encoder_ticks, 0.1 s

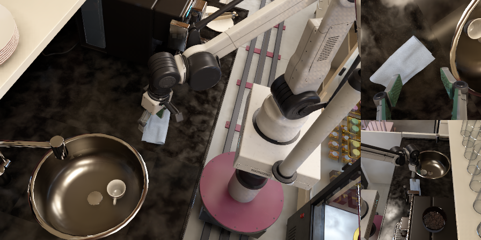R joints -31 7 127 -4 85 56, 471 246 998, 11 -2 -99, 42 91 3, 71. Torso joints 273. Base. Camera 307 820 1842, 7 -59 -81, -96 -27 11
1694,2125,3488,2002,3018,2686,71,273,0,0,2048

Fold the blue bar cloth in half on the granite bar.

1699,2099,3449,2022,3051,2913,84,273,0,0,2048
